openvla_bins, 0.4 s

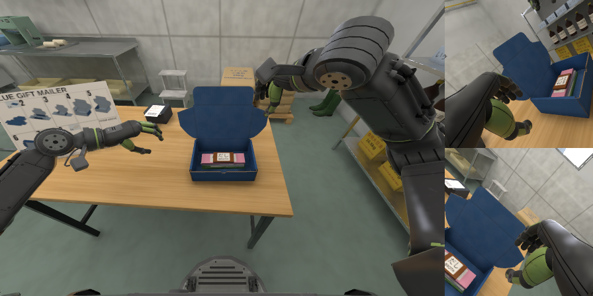R 113 -122 410, -8 44 89, -22 -88 42, 45, tips 15 17 125, 21 77 126, 4 76 125, -12 78 121, -28 80 109. L -240 -13 514, 43 37 82, -65 76 0, 47, tips 15 -18 124, 21 -79 126, 4 -81 125, -12 -80 122, -28 -82 109. Base. Head 0 46. Camera 540, 0 -70 -72

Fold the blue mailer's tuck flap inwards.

91 107 124 131 135 138 117 128 128 128 128 128 128 128 128 128 128 127 128 128 128 128 89 128 125 148 172 143 125 128 127 128 128 128 128 128 130 128 128 129 128 128 130 128 128 128 128 128 128
